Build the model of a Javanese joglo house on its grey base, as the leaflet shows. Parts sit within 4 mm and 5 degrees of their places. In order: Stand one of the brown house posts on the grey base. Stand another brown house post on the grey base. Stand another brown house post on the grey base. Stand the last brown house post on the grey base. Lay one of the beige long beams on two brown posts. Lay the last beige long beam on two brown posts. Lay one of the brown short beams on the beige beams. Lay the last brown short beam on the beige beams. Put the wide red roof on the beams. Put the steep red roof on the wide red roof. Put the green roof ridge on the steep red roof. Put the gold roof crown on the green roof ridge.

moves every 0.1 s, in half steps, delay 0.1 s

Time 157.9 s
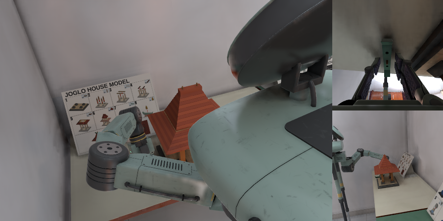C532 R464687426521590461588500547033e451608362

hold
hold
hold
R500498500
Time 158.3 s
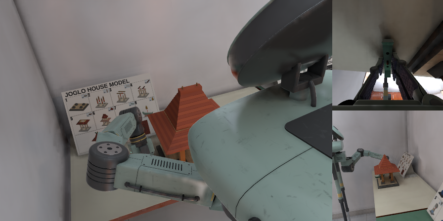C532 R464687426521590461589500547019e451609362

R500490500
R500478500
R499460502
R497448501
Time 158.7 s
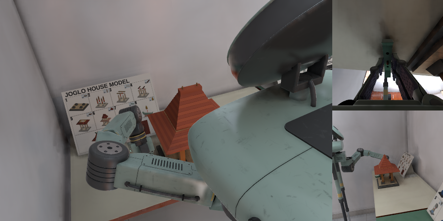C532 R464685426521590461589500546019e451607362

R498452499
R500466500
R500482500
hold
